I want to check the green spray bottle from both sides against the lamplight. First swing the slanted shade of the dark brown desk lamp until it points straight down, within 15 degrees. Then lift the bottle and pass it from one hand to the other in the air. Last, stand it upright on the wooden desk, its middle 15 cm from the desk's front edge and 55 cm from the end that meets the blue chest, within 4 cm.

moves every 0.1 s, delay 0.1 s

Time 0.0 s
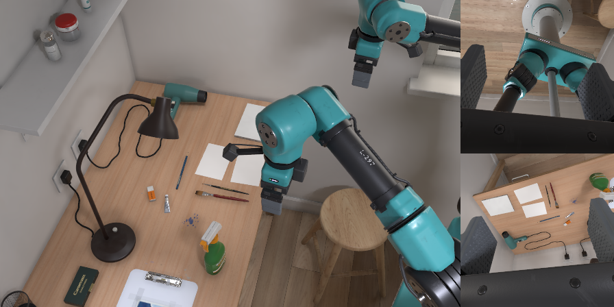C551 R570717489500600500463500407094 L514721405500600500537500593094

hold
L499501503
L498502507500500501500
L496503514499501503500
L495505521499502505500
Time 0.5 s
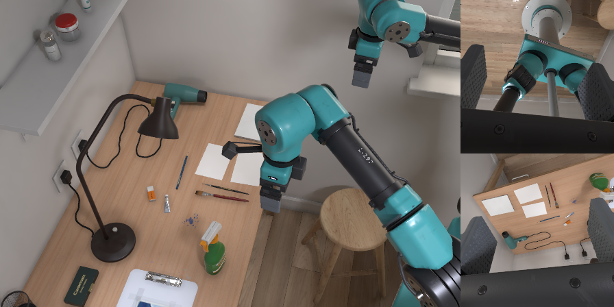C551 R570717489500600500463500407094 L513722409498600500537501593094

L491509530499502506500
L486512537499502508500
L485513543499503510500
L486511545499503510500
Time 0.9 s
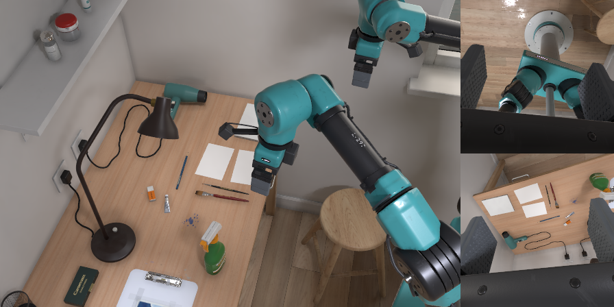C551 R570717489500600500463500407094 L507727424486599498540508591094

L486511547498503511500
L486511544498503511500
L486511542499503511500
L485511541499503511500
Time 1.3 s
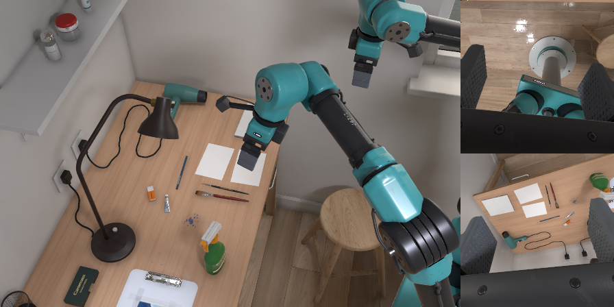C551 R570717489500600500463500407094 L500732444470595495542517589094

L484511540499503510500
L482512539499503510500
L482511537498503511500
L483511534498504511500
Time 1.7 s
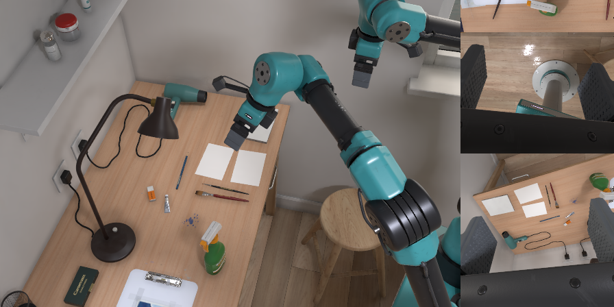C551 R570717489500600500463500407094 L492737461456589494543527586094

L484510531499504510500
L485509529499503510500
L487507525499502509500
L489505520499502507500
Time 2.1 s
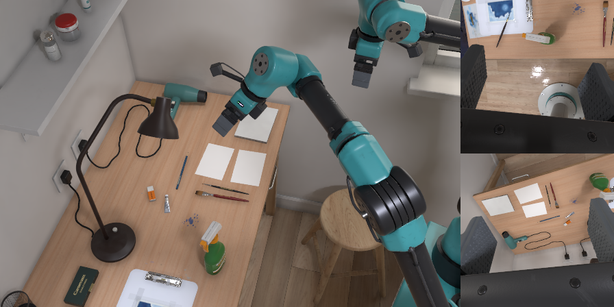C551 R570717489500600500463500407094 L485741473443582494542535584094

L492504513500502505500
L494504508500501504500
L497502504
hold
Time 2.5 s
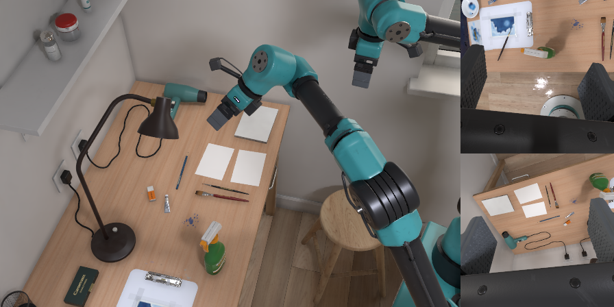C551 R570717489500600500463500407094 L483742478439579494542538583094

hold
hold
L500501501500500501500
L499502503500501502500
L497502506499502504500
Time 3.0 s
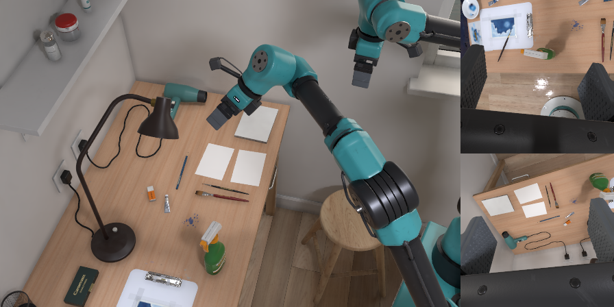C551 R570717489500600500463500407094 L483742478438578495541539583094

L495502509499502507500
L493503512499502509500
L492503513498503510497
L489503516498504511500
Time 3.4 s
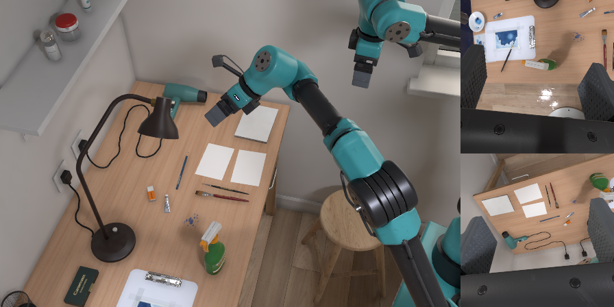C551 R570717489500600500463500407094 L480743482429571495539545580094

L487504517498504512497
L484506517498504514500
L483505516498504514500
L483505516498504513500
